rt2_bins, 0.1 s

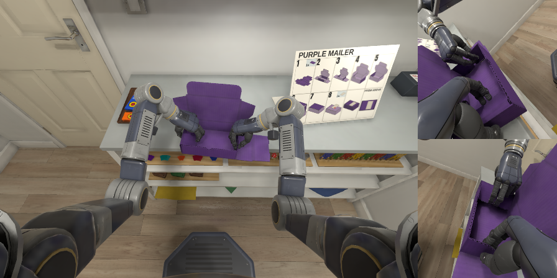R 479 -110 832, -18 13 -98, 36 93 6, 0, tips 13 38 124, 22 49 125, 5 52 125, -10 43 56, -22 41 51. L 515 78 838, 9 2 -100, 12 99 3, 46, tips 15 -17 124, 24 -78 125, 6 -77 125, -10 -41 61, -21 -40 55. Base. Head 0 55. Camera 105 0 1415, 57 0 -82, 0 -100 0

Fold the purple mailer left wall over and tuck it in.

0 128 128 128 128 128 128 255 128 128 128 128 128 128 128 128 128 128 128 128 128 128 128 128 129 128 127 128 127 173 128 124 128 128 129 128 128 130 128 128 128 128 128 128 128 128 128 128 128 128
